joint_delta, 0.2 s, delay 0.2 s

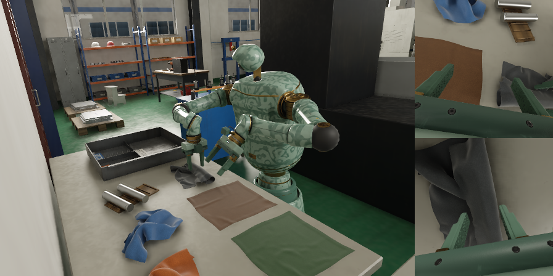R joints 94 13 -85 93 -138 115 132, 491 -5 45, 0 0 -100, -100 0 0, 52. L joints 94 61 -86 140 66 -86 -73, 509 186 117, 69 -18 -70, -12 -98 13, 100. Torso joints 215. Base. Camera 1020 1025 570, -48 -82 -32, -85 52 -7

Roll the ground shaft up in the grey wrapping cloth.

R540509513502525529478500
